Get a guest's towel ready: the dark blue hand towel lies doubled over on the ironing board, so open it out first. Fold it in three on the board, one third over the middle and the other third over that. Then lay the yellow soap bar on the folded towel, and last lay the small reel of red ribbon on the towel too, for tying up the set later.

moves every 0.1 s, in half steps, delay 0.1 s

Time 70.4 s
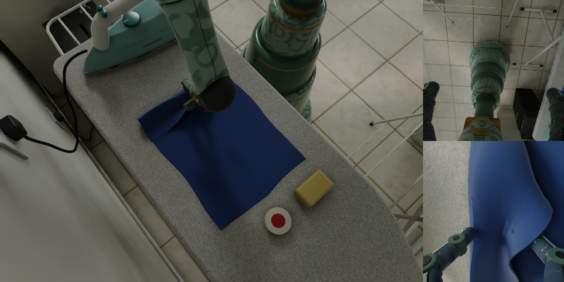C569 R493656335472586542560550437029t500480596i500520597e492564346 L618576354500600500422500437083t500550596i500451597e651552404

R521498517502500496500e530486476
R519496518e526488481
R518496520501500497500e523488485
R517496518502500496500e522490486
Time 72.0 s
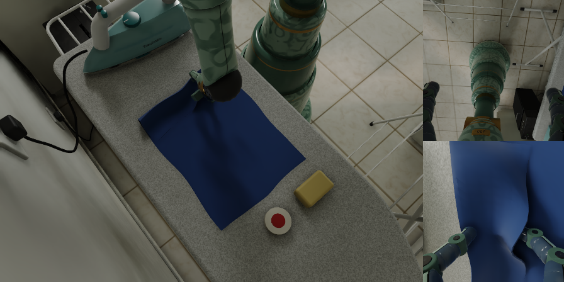C569 R494657340475586544561549438028t500481596i500520597e500560341 L618576354500600500422500437083t500550596i500451597e651552404

hold
R499498503500500500500
hold
Rt500504500i500495500
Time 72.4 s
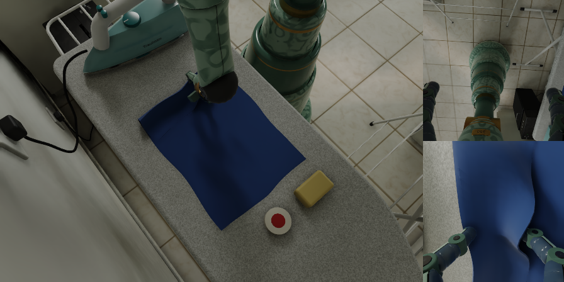C569 R494657340475586544561549438028t500481596i500520597e499560341 L618576354500600500422500437083t500550596i500451597e651552404

R501496502
R504496499t500504500
R506496498t500504500i500495500
R504498499t500504500i500495500
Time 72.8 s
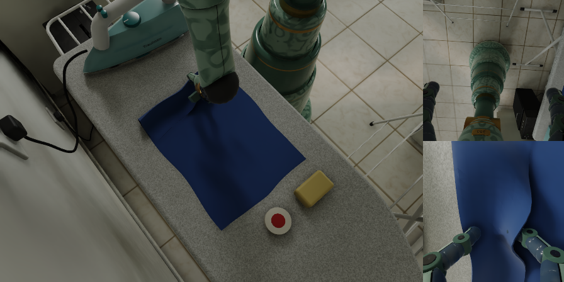C569 R495657339475586544561549438019t500485596i500515597e500560341 L618576354500600500422500437083t500550596i500451597e651552404

R503498498t500504500
R503498498t500504500i500495500
R504498499t500504500i500495500
R504498499t500504500i500495500
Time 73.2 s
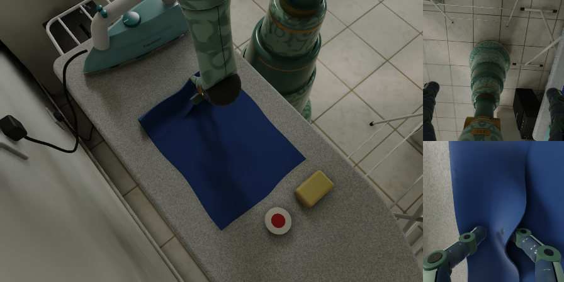C569 R495657338475586544561549438008t500490596i500509597e500560341 L618576354500600500422500437083t500550596i500451597e651552404

R504500499t500504500i500495500
R504500499t500504500i500495500
Rt500504500i500495500
Rt500504500i500495500
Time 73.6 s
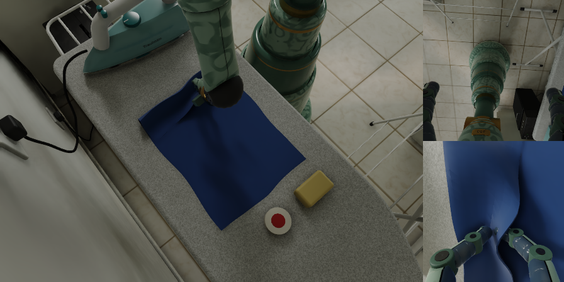C569 R496657338475586544561549438001t500494597i500505597e500561341 L618576354500600500422500437083t500550596i500451597e651552404

Rt500505500i500494500
Rt500506499i500493499
Rt500507499i500492499
Rt500506498i500493497
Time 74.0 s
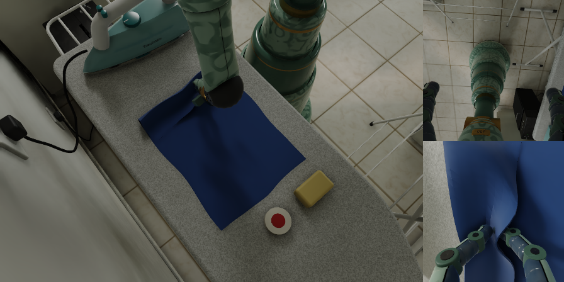C569 R496657338475586544561549438000t500494598i500505599e500561341 L618576354500600500422500437083t500550596i500451597e651552404

R501496502t500512494i500483491
R511494491t500519489i500474483
R520490480t500521486i500470478
R526490474t500521487i500471479
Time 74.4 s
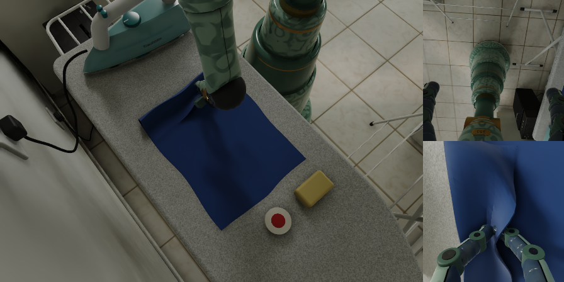C569 R498656335475586544561549438000t500495598i500503598e500561340 L618576354500600500422500437083t500550596i500451597e651552404

R527494472
R524496475
R518496481
R509496492
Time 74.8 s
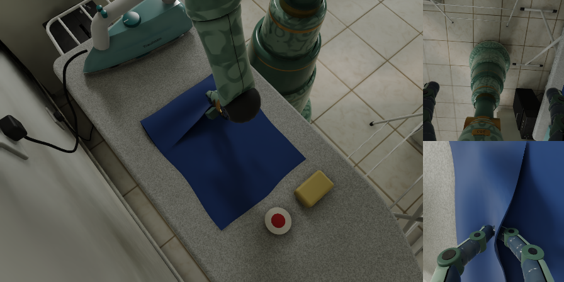C569 R504656329475586544561549438000t500495598i500503598e501564339 L618576353500600500422500437083t500550596i500451597e651552404

hold
hold
hold
R501498502
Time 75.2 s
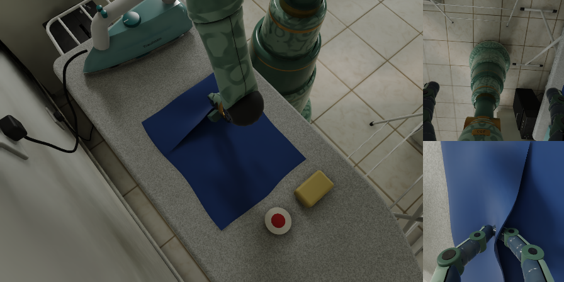C569 R504656329475586544561549438000t500495598i500503598e501564339 L618576354500600500422500437083t500550596i500451597e651552404

hold
hold
R501498502
R512498490
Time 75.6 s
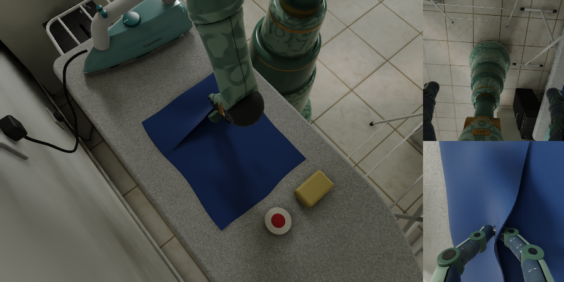C569 R504656328475586544561549438000t500495598i500503598e501564339 L618576354500600500422500437083t500550596i500451597e651552404

R524498475
R530500466
R532504465
R527510472e551510472
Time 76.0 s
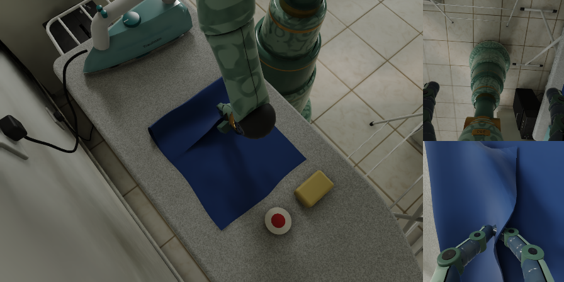C569 R510657321475586544561550439000t500495598i500503598e506567335 L618576353500600500422500437083t500550596i500451597e651552404

R521512481e577498464
R511506491e560494475
Re525498491
R499498503
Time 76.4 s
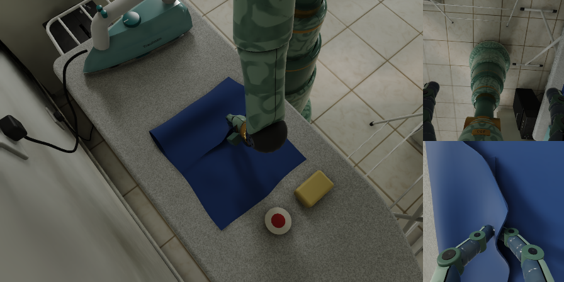C569 R513658318475586544561549438000t500495598i500503598e517567331 L618576353500600500422500437083t500550596i500451597e651551404

hold
hold
hold
hold
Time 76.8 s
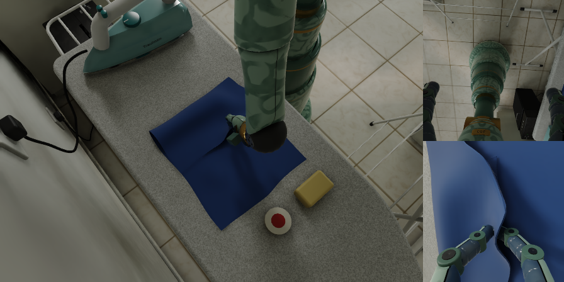C569 R513659318475586544561549438000t500495598i500503598e517567331 L618576354500600500422500437083t500550596i500451597e651552404

R497496507
R496496512t500515491i500478485
R496494512t500500497i500496495
R496494512t500488498i500513498
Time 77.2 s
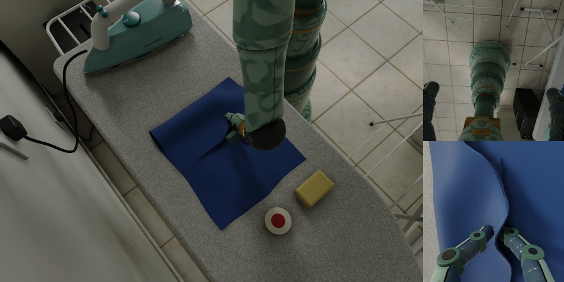C569 R512658319475586544562549438000t500495598i500503598e516566331 L618576354500600500422500437083t500550596i500451597e651552404

R496494512t500485499i500517499
R496494512t500485499i500517499
R496494512t500493500i500510500
R496494512t500499500i500503500
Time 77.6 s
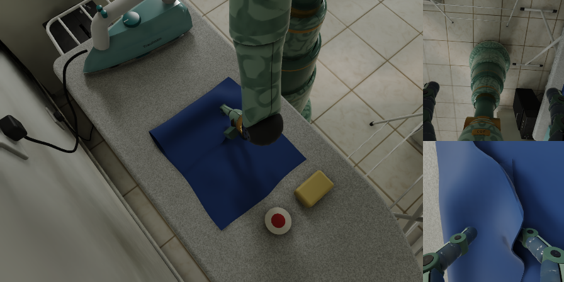C569 R511657321475586544561549438029t500479596i500519596e515564332 L618576354500600500422500437083t500550596i500451597e651552404

R508494516
R518496520
R524496522
R527496523
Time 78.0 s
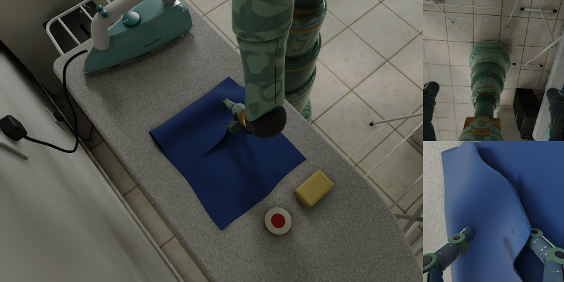C569 R514657325475586544561549438028t500480596i500519597e516562331 L618576354500600500422500437083t500550596i500451597e651552404

R526496521
R524496522
R523496521
R522496519
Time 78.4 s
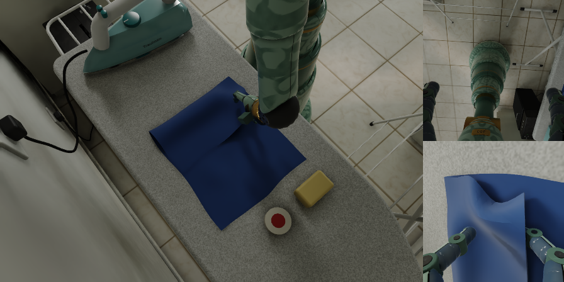C569 R520656329475586544561549438028t500480596i500519597e520560331 L618576354500600500422500437083t500550596i500451597e651552404

R515496512
hold
hold
hold
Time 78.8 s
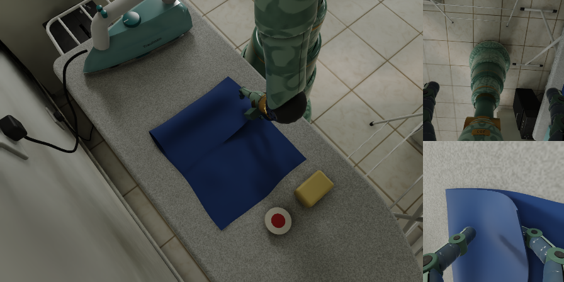C569 R522656330475586544561549438028t500480596i500519597e521560331 L618576354500600500422500437083t500550596i500451597e651552404

hold
hold
R515502512500488500500e529498493
R528504517500474500500e554496488
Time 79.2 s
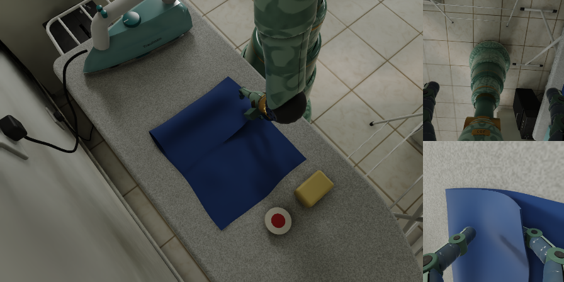C569 R523657331474586543564549441028t500480596i500519597e523560330 L618576354500600500422500437083t500550596i500451597e651552404

R535504513500468500500
R536502507500466500500
R534500501500474500500
R534496497500484500500
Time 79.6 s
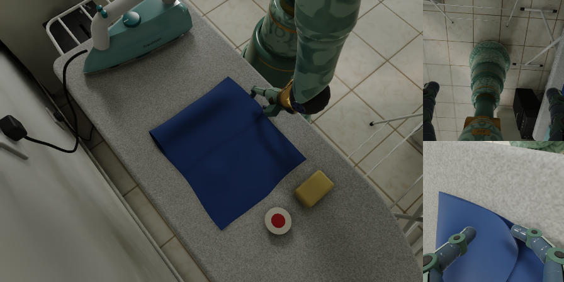C569 R530658332464586537575550457028t500480596i500519597e535559328 L618576354500600500422500437083t500550596i500451597e651552404

R529488490500492500500
R523478485
R515470483
R507468486
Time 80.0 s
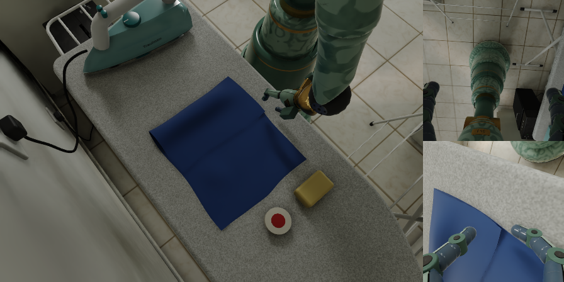C569 R535654329463586535577550460028t500480596i500519597e537557329 L618576353500600500422500437083t500550596i500451597e651552404

R503480493
R500492500
hold
hold
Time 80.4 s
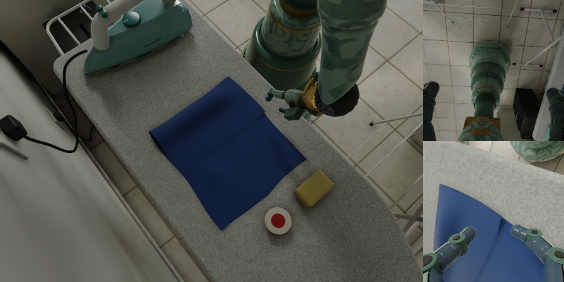C569 R536651327463586535577550460028t500480596i500519597e536555329 L618576354500600500422500437083t500550596i500451597e651552404

hold
R497496499497500499500
R493490490496498498500
R487484480495496496500
